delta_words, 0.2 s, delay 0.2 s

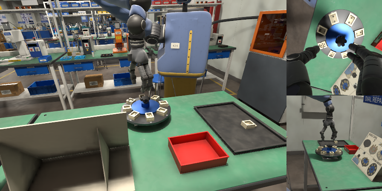R -30 285 683, 0 100 0, 55 0 -84, 87, tips 0 -57 177, 15 53 178, -15 53 178. Camera 473, -2 46 89, 100 4 0

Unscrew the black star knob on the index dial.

R right 17 down 17 near 13 cw 16 close 5t500501500i500500500m500500500
